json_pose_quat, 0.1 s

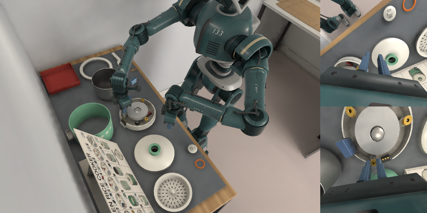R 561 -22 85, 0 0 -100, -1 100 0, 17. L 423 200 143, 0 0 -100, 72 70 0, 24. Base. Camera 806 659 1046, -35 -50 -79, -86 52 5
{"right": {"position": [0.561, -0.022, 0.085], "rotation": [0.000, 0.007, -1.000, -0.001], "gripper": 0.017}, "left": {"position": [0.423, 0.200, 0.143], "rotation": [0.001, -0.389, -0.921, 0.000], "gripper": 0.024}, "base": [0.000, 0.000, 0.000]}

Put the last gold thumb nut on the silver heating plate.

{"right": {"position": [0.560, -0.022, 0.078], "gripper": 0.000}}
